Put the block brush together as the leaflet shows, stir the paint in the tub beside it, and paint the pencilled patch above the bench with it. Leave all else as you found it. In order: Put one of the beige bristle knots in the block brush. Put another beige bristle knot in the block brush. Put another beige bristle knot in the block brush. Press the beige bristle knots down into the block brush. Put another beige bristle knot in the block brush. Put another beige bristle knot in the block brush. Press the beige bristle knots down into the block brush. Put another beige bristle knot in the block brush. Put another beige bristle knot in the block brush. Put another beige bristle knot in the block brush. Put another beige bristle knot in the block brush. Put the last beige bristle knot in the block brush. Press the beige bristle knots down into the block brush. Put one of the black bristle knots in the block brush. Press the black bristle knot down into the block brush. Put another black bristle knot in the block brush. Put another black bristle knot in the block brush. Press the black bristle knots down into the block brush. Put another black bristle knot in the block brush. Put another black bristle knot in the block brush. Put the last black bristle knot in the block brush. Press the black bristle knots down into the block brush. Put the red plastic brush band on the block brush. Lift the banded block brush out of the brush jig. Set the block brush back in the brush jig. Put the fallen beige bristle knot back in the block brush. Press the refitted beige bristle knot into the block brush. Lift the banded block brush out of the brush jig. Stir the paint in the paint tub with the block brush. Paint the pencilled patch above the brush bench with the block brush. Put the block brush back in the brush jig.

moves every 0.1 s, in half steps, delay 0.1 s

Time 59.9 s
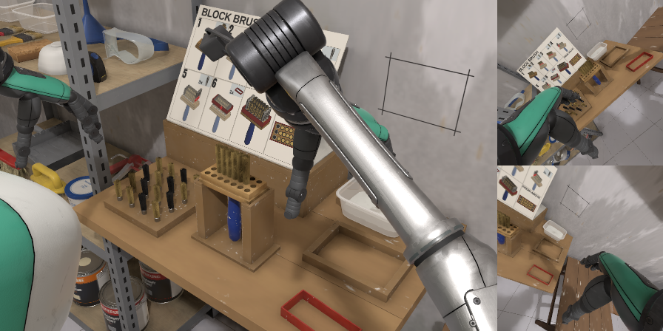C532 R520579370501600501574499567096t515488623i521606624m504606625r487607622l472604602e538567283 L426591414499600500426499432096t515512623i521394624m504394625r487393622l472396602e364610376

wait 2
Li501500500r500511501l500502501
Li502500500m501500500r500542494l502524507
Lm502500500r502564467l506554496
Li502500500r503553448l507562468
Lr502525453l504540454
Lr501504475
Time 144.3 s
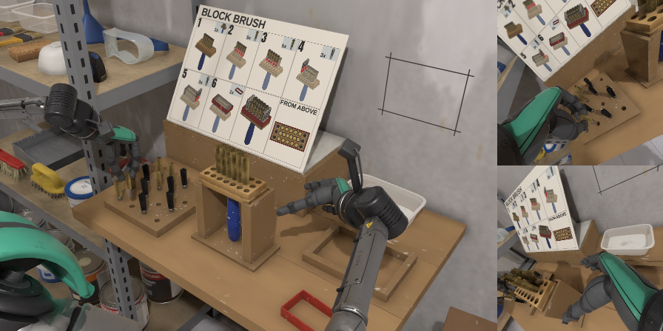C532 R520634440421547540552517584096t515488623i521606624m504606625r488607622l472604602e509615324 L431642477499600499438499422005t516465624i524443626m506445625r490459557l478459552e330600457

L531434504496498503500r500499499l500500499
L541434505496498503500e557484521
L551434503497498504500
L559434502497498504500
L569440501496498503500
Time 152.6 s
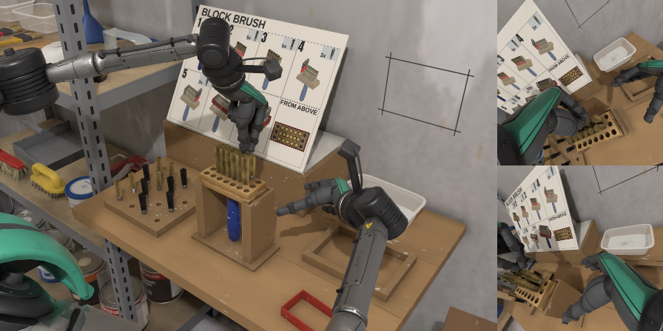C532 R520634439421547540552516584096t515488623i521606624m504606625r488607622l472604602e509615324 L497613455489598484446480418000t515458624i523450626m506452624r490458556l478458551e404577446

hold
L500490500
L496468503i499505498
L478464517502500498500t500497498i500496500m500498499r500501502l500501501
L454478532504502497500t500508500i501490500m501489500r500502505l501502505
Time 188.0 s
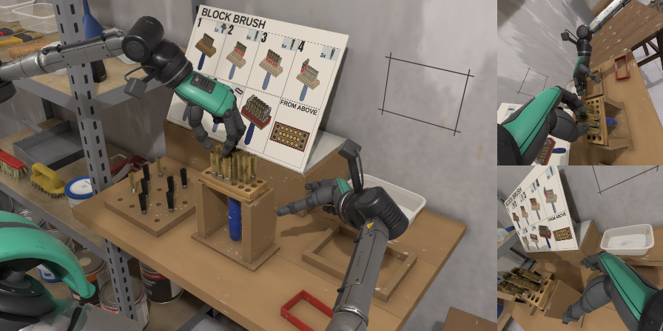C532 R520634440421547540552517584096t515488623i521606624m504606625r488607622l472604602e509615324 L481608448505598518402502518022t515472625i524434626m506434625r490460566l479461559e376582461

L440494548494464499500e439492510
L440498550494464499500
L440502550494462499500
L440504552494462499500
L442508552492462499500
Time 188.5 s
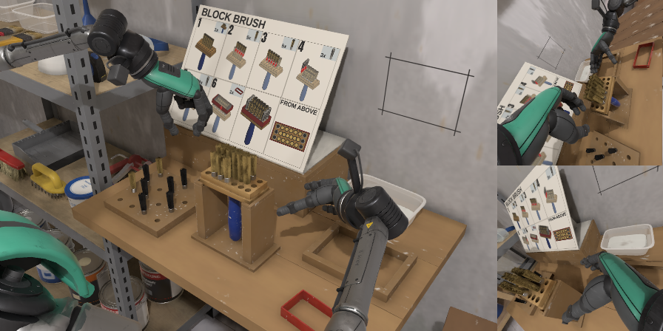C532 R520634440421547540552517584096t515488623i521606624m504606625r488607622l472604602e509615324 L464608462501599513402504480026t514474625i524432626m506433625r490460566l479461559e357582464

L442512550492464499500
L442518548494464499500
L444522548494464501500
L445528545494462501500e457502494
L447530545494462499500
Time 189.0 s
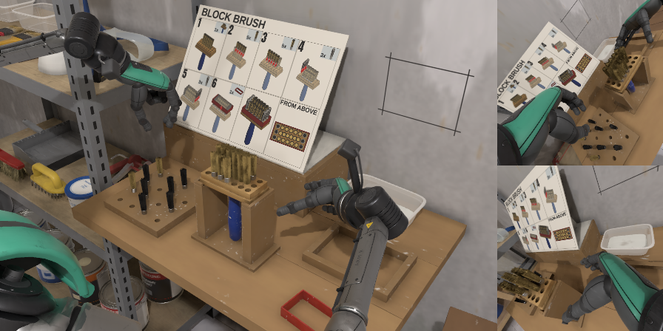C532 R520634440421547540552517584096t515488623i521606624m504606625r488607622l472604602e509615324 L450611474499600507412503452026t514474625i524432626m506433625r490460566l479461559e346584463

L449534543494464499500
L451542539494464499500
L453550538496468499500
L455556538496474501500
L460566535498486500500
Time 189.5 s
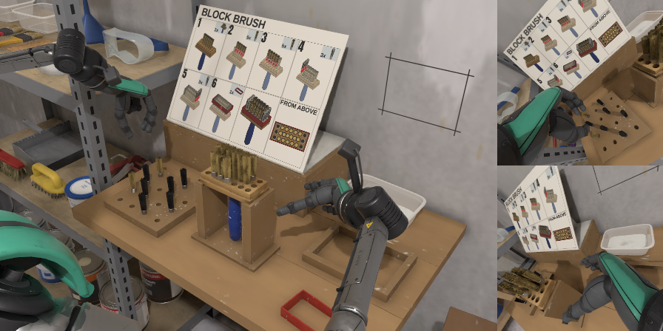C532 R520634440421547540552517584096t515488623i521606624m504606625r488607622l472604602e509615324 L436623486500600501434500425026t514474625i524432626m506433625r490460566l479461559e334588460

L468576530
L475576521
L480572515
L487566508e492510497
L493560505
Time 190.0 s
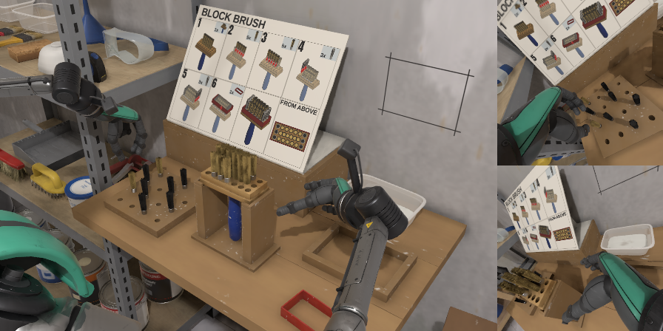C532 R520634440421547540552517584096t515488623i521606624m504606625r488607622l472604602e509615324 L430640492500600500437500422026t514474625i524432626m506433625r490460566l479461559e329592458

L498548502
L502538500
L500526498
L500514498
hold
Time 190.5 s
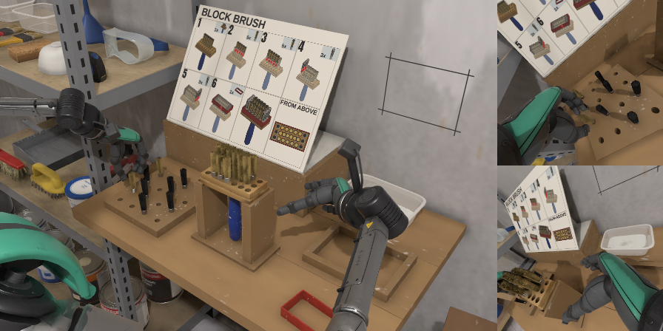C532 R520634440421547540552517584096t515488623i521606624m504606625r487607622l472604602e509615324 L429653493499600500437500422026t514474625i524432626m506433625r490460566l479461559e329594458

L500502500
hold
Lt501493500i499506500m500505500
hold
Li500506500
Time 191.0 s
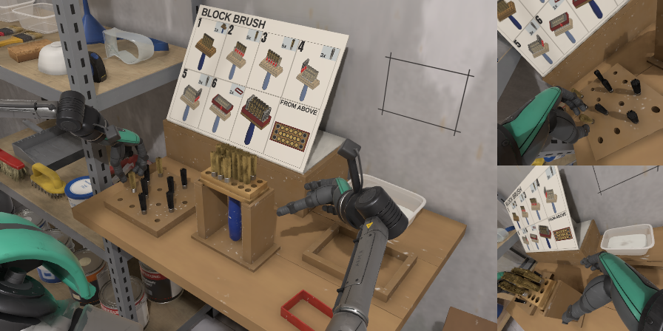C532 R520634440421547540552517584096t515488623i521606624m504606625r488607622l472604602e509615324 L429654493500600500437500422024t515473625i524433626m506433625r490460566l479461559e329595458

Lt500494500i500506500m500505500
Lt500495500i500506500m500505500
Lt499495499i500506499m500505500
Lt500500499i500502499m500505500
Lm500505500
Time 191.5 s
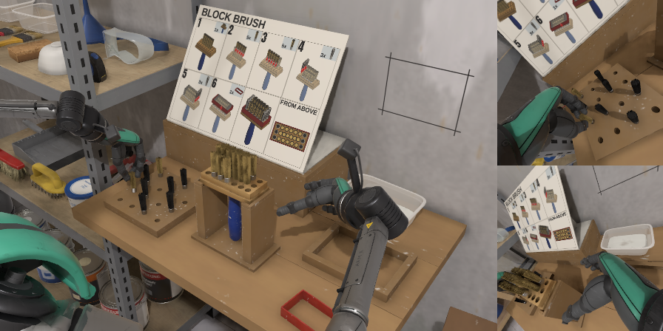C532 R520634440421547540552517584096t515488623i521606624m504606625r488607622l472604602e509615324 L429653493500600500437500422008t515465625i524442626m506442625r490460566l479461559e329595458

Lt501495498i499503499m500501499
Lt501489498i499505499m500500499r500500498l500500499
Lt501488497m500500499r500500497l501500497
Lm500502499
Lt501492498i499506498m500504498r500500497
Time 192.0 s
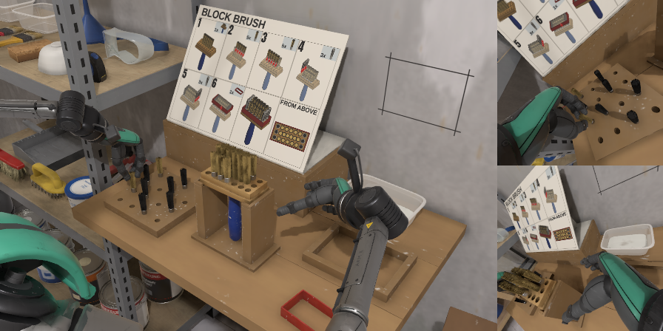C532 R520634440421547540552517584096t515488623i521606624m504606625r488607622l472604602e509615324 L429653493500600500437500422006t515463624i524442626m506442625r490460565l479461558e329595458

Lr500500497l500500498
L500496498i498507498l500500498
L498492498r500500497l500500498
L498486498r500500497l500499498
L500478500
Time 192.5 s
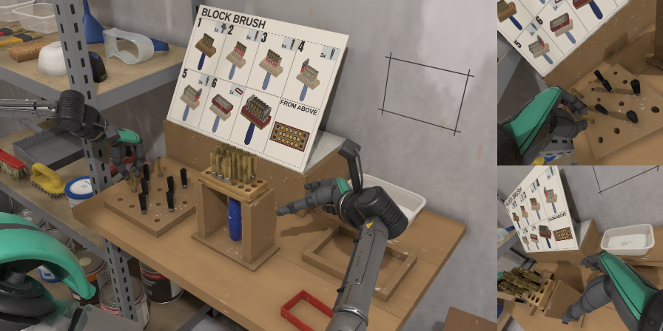C532 R520634440421547540552517584096t515488623i521606624m504606625r487607622l472604602e509615324 L429652493500600500437500422006t515464625i524442626m507443625r490460560l479460555e329594458

L502466500t501491497i499506498m500503499r500499498l500499498
L502454498
L503442496
L507432491r499499499l500499499
L510424483
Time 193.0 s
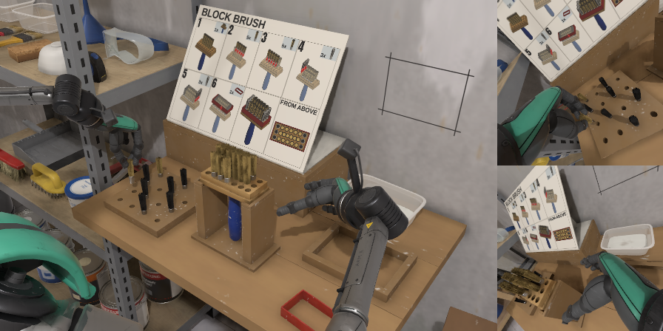C532 R520634440421547540552517584096t515488623i521606624m504606625r488607622l472604602e509615324 L429641492500600500438500422006t515464624i524442626m507443625r490459558l479459552e329591458

L516422472e515474506
L525422462r500498499
L534428455500506502500
L542438450502520502500
L546442450504532501500
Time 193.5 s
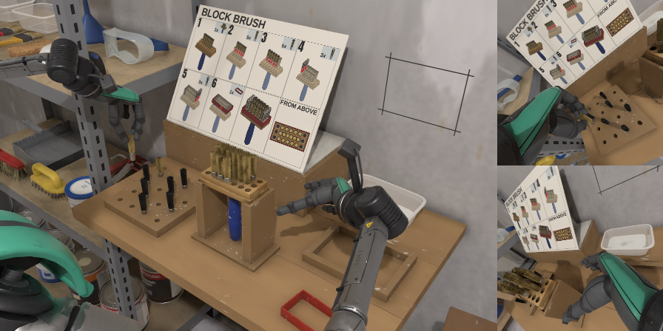C532 R520634440421547540552517584096t515488623i521606624m504606625r487607622l472604602e509615324 L435622483499600501435500424006t515464624i524443626m507443625r490457556l478458552e335586461

L547450445506538501500
L549456443506538501500
L553462441506538503500e544484510
L555466440506538501500
L557470440506538501500
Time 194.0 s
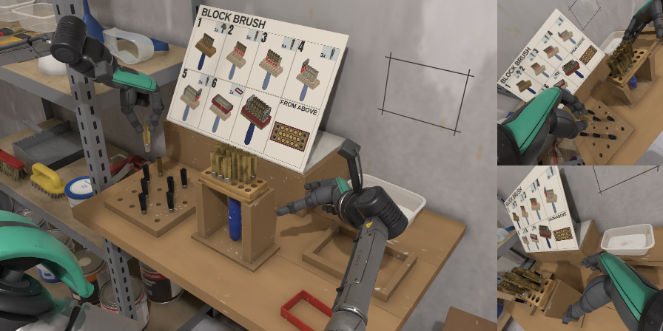C532 R520634440421547540552517584096t515488623i521606624m504606625r488607622l472604602e509615324 L447611470499600506415502447006t515463624i524443626m507443625r490457556l478458552e344583463

L559472440506536501500
L558478438506536501500
L561484440506538501500e559488500
L565490441506538501500
L567496443506538501500
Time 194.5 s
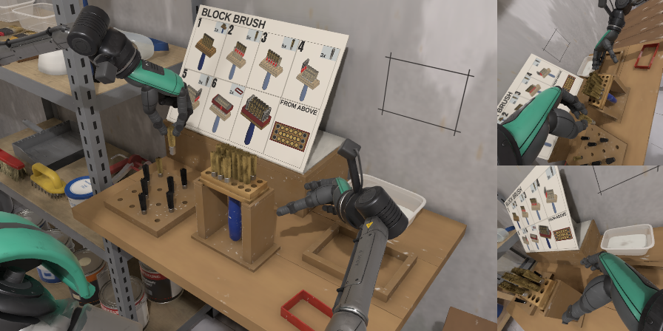C532 R520634440421547540552517584096t515488623i521606624m504606625r488607622l472604602e509616324 L464604453500599513402502483006t515463624i524443626m507443625r490457556l478458552e362580464

L567500445506538499500t501490497i499507498m499504498
L568508451506536499500t501489497
L565514459506534501500t502488496i498507497l500500499
L559520472504530501500i498507497m500504498
L547526490504526499500e537508487
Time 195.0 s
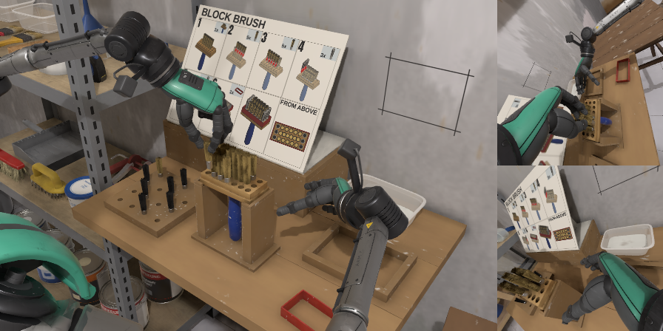C532 R520634440421547540552517584096t515488623i521606624m504606625r488607622l472604602e509615324 L482606440504598518401501515005t515463624i524443626m506443625r490457556l478458551e380581460

L533528506504520499500
L518524518
L508520517
L504512512t501491498m500503499r500500499
L501506506500500498500t501493498i499506498
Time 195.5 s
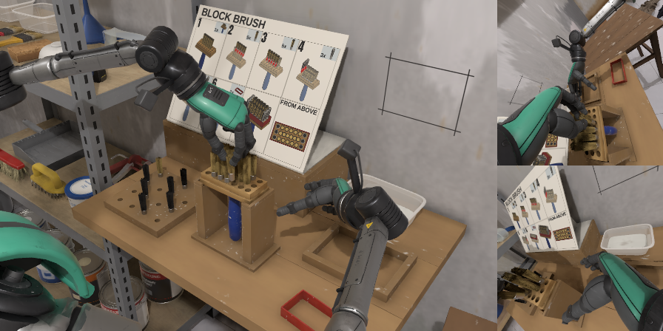C532 R520634440421547540552517584096t515488623i521606624m504606625r488607622l472604602e509615324 L488612442505598520404500527005t515463624i524442626m506443625r490457556l478458551e383583459

hold
hold
Lr500500501l501500501
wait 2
L499502496
L499504494
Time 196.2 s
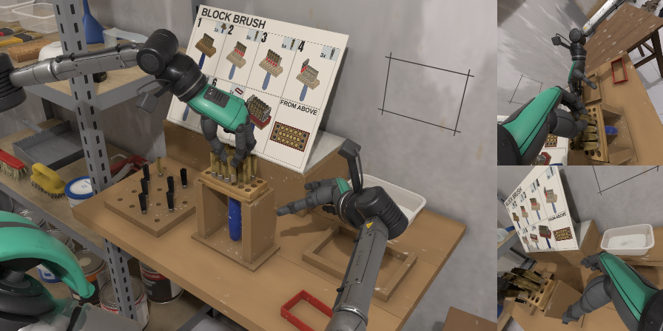C532 R520634440421547540552517584096t515488623i521606624m504606625r488607622l472604602e509615324 L489613443506598519404501527005t515463625i525443626m506443625r490457557l478458551e383584459

L499506496
L500506500
L500506500
L500506500
L500506500
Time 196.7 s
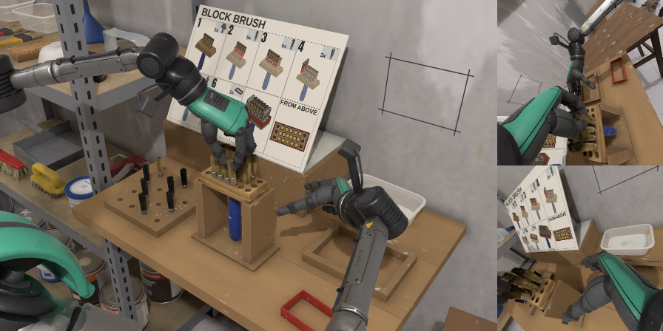C532 R520634440421547540552517584096t515488623i521606624m504606625r488607622l472604602e509615324 L489614442506598519404501527005t515463625i525443626m506443625r490457557l478458551e383585459

L500506502
hold
hold
hold
Lt501496499i499503499m500501499
Lt500499500i500501500m500501500
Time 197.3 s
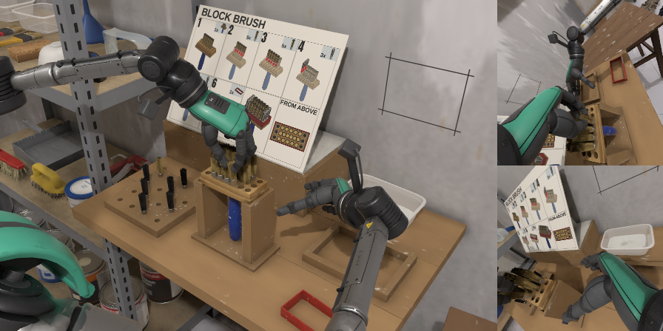C532 R520634440421547540552517584096t515488623i521606624m504606625r488607622l472604602e509615324 L489616442506598519404501527005t515464625i525443626m506443625r490457557l478458551e383585459

Lt500501500i500499500m500499500
Lt500502500i500498500m500498500
Lt500502500i500497500m500497500
Lt500502500
hold
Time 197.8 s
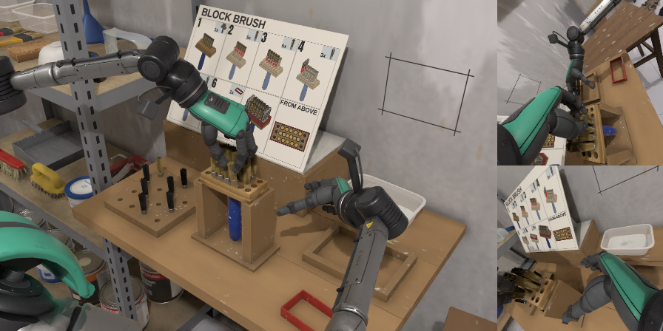C532 R520634440421547540552517584096t515488623i521606624m504606625r487607622l472604602e509615324 L489615442506598519404501527011t514466625i525439626m506440625r490457557l478458551e383585459

Li499500500r500502503l500502504
L500496498r500501503l500501503
L500492498i499501499r500502506l501503504
L500484498l501501505
L500478498r500500504
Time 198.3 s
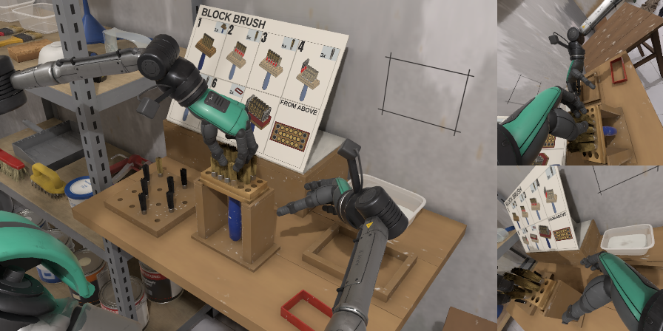C532 R520634440421547540552517584096t515488623i521606624m504606625r488607622l472604602e509615324 L489614442506598519404501527012t514467625i524440625m506440625r490459561l479461555e383585459

L500480498r500500502
L500488500r500500502
Ll500500501
hold
Lr500501501
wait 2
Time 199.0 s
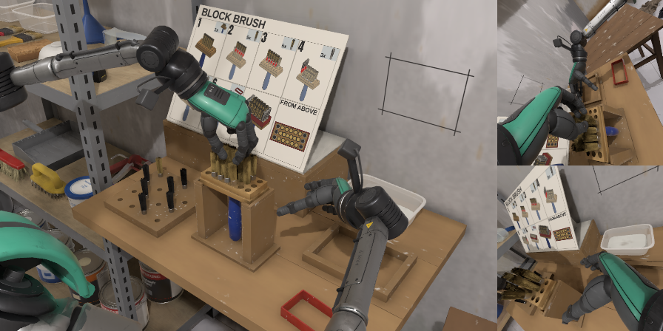C532 R520634440421547540552517584096t515488623i521606624m504606625r488607622l472604602e509615324 L489611442506598519404501527012t514467625i524440625m506440625r490460566l479461560e383583459

L500508498
L500514498
L498518500
L498516502
L498512502
hold
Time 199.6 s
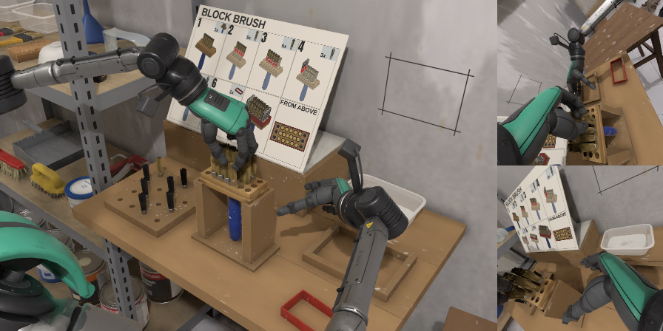C532 R520634440421547540552517584096t515488623i521606624m504606625r488607622l472604602e509615324 L489615442506598519404501527012t514467625i524440625m506440625r490460566l479461560e383585459

hold
L500500500t501496499i500502500m500502500
Lt501494499i500504500m500505500
hold
Lt500499500i500499500m500501500
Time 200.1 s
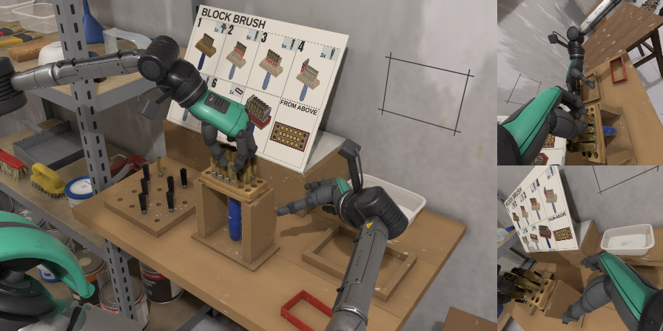C532 R520634440421547540552517584096t515488623i521606624m504606625r488607622l472604602e509615324 L489615442506598519404501527008t515465624i524442625m506442626r490460566l479461560e383585459

Lt500496498i499501499m500501498
Lt501491497i499503499m500503498r500500497l500500498
Lt501490497i499505499l501500497
Lr500500497
Li499505498m499504498r500500497l501499497
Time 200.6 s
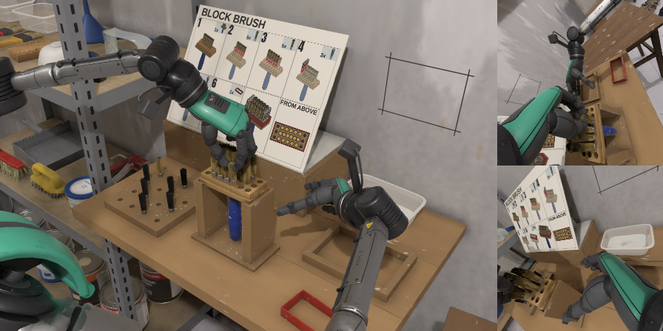C532 R520634440421547540552517584096t515488623i521606624m504606625r488607622l472604602e509615324 L489615442506598519404501527006t515463624i524441626m507442625r490460563l479461557e383585459

Li499506498m499505498r500500497
Ll500500498
Lr500500497l500500498
L498500502
Lt500491497m500503499r500499497l500499498
L498500502
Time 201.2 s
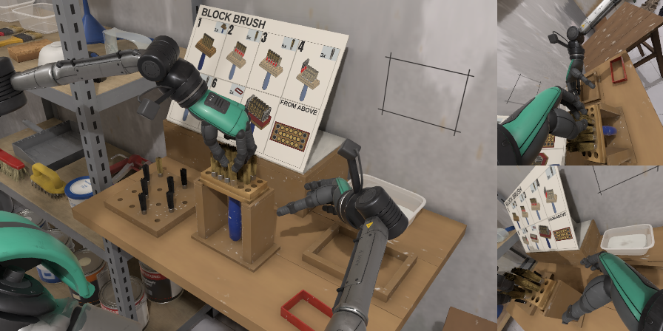C532 R520634440421547540552517584096t515488623i521606624m504606625r488607622l472604602e509615324 L489615443506598519404501527005t515463624i524442625m506443625r490460559l479460553e383585459

L498500500
Lr499499499l500499499
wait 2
Lr500499499l500499499
hold
Lt501490497i499506498r500498499
L500502500
hold
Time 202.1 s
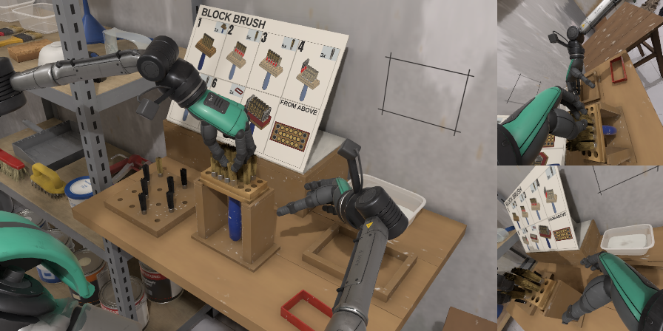C532 R520634440421547540552517584096t515488623i521606624m504606625r488607622l472604602e509615324 L488616443506598519404501527005t515463624i524442625m506443625r490457556l478458551e382586459

hold
Lt500493498i499505499m500503499
Lt500498499i500502499m500501499
Lt500501500i500499500m500499500
Lt500501500i500498500m500498500
Lt500501500
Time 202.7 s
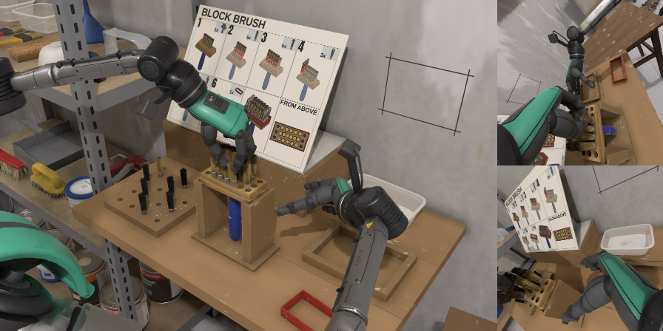C532 R520634440421547540552517584096t515488623i521606624m504606625r488607622l472604602e509615324 L488616443506598519404501527007t515464624i524442625m506443625r490457556l478458551e382586459

Li500499500
L500498500
L500494500m500498501
L500490500
L502482500
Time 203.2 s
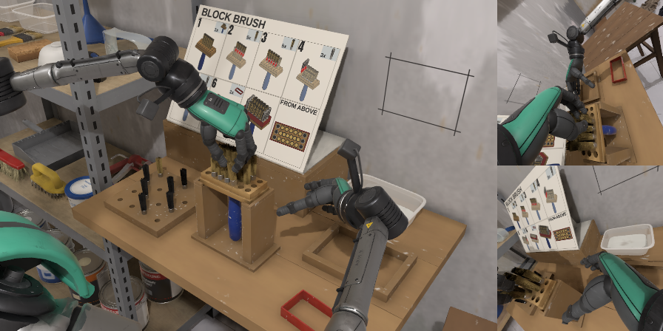C532 R520634440421547540552517584096t515488623i521606624m504606625r487607622l472604602e509615324 L488615443506598519404501527009t515465624i524440625m506441625r490457556l478458551e382585459

L502476500r500501501l500500501
Lt500501500r500503503l501502503
L500494500r500502506l501503504
Lt500502500r500500505l500501503
Lr500500504l500501502
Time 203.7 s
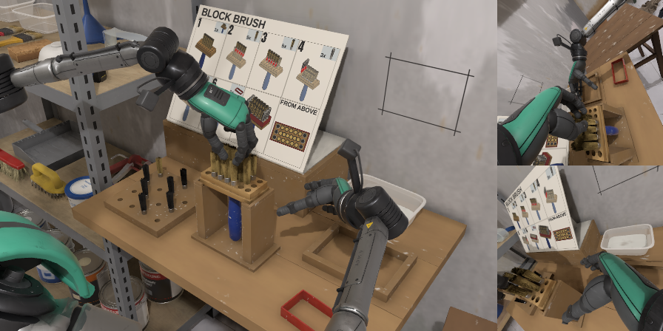C532 R520634440421547540552517584096t515488623i521606624m504606625r488607622l472604602e509615324 L489612443506598519404501527011t515466624i524440625m506440625r490460560l479460554e383584459

L500496500m501500500l500500502
L500488498r500500502
L496480503500498500500t501503500i499497500m500497500r500500502l500500502
L478480517498488500500t501507500i499493500m500493500r500500502e479486509
L458486536496476499500m500493500r500500502l500500502
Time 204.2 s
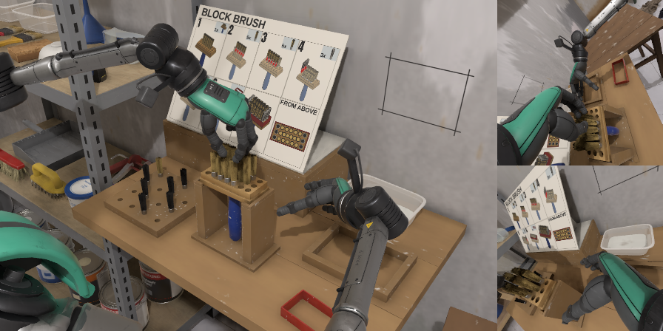C532 R520634440421547540552517584096t515488623i521606624m504606625r488607622l472604602e509615324 L488609443506598519403501525014t515468624i524438625m506439625r490459564l478460557e382582459

L444492548494468499500i500496500r500500502
L439492556494464499500
L441496560492462499500l501501501
L444498562492462499500e443494510
L446500564494462499500
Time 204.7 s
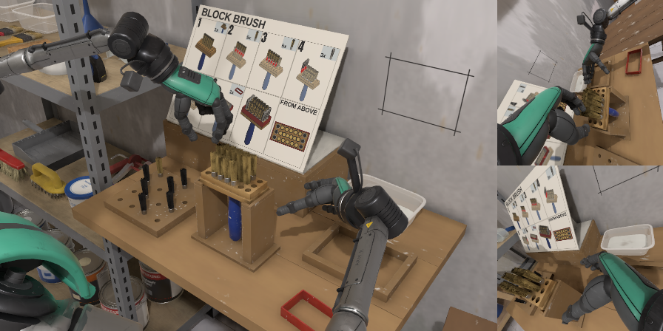C532 R520634440421547540552517584096t515488623i521606624m504606625r488607622l472604602e509615324 L475607455503599515400503498025t515474624i523433625m506433625r490459566l478461559e369582463

L448502565494462499500
L450506565494462499500
L450508565494462499500
L452514567494462499500
L455522569494462499500
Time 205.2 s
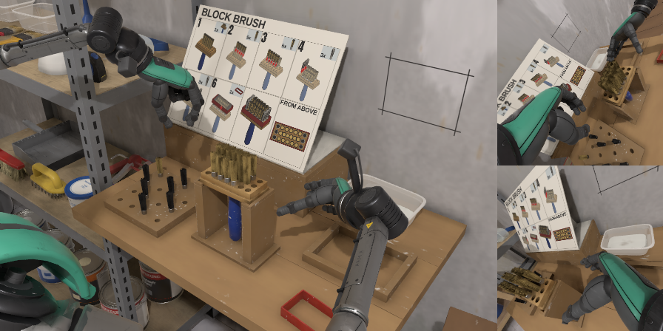C532 R520634440421547540552517584096t515488623i521606624m504606625r488607622l472604602e509615324 L462609472500600509407503464026t515474624i523433625m506433625r490459566l479461559e356583464

L456528566494462501500e469504498
L458530566494462501500
L460532566494462499500
L462542563494462499500
L468550563496468499500
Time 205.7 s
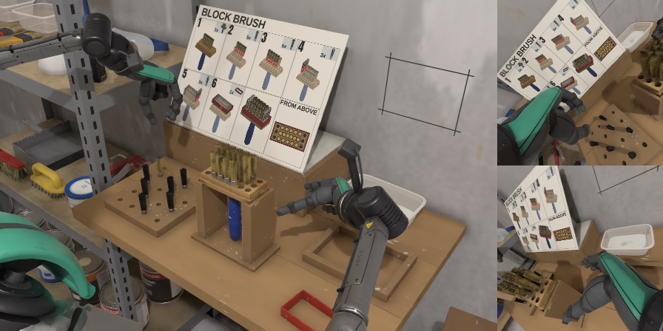C532 R520634440421547540552517584096t515488623i521606624m504606625r488607622l472604602e509615324 L450617492499600502427501431026t515474624i523433625m506433625r490459566l479461559e348586463

L474558562498478498500
L477566555498488500500
L480572549500496500500e492518497
L485576538
L488576528
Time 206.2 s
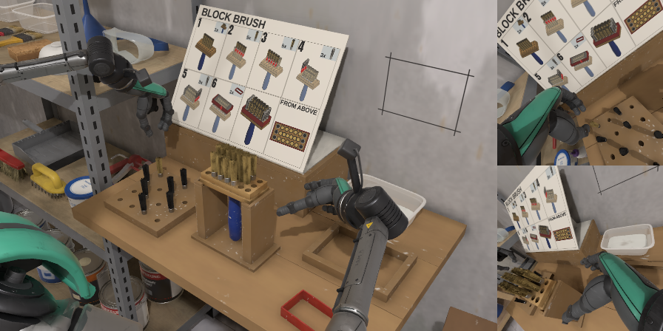C532 R520634440421547540552517584096t515488623i521606624m504606625r488607622l472604602e509615324 L444632505499600499438499422026t515474624i523433625m506433625r490459566l479461559e346590463

L492572515
L497562506
L498548502
L498536500
L498524498
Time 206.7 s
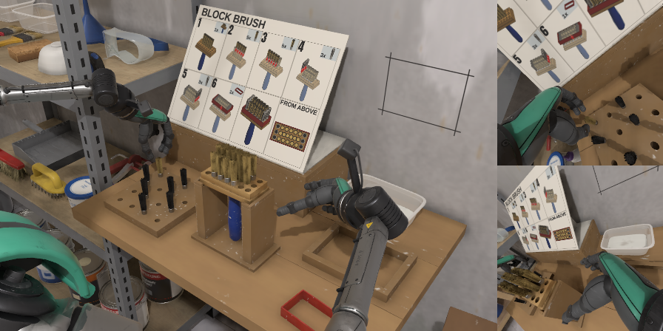C532 R520634440421547540552517584096t515488623i521606624m504606625r487607622l472604602e509615324 L442649509499600500438499422026t515474624i523433625m506433625r490459566l479461559e346596462

L500514498
L502506498
hold
hold
Lt500498500i500503500m500503500
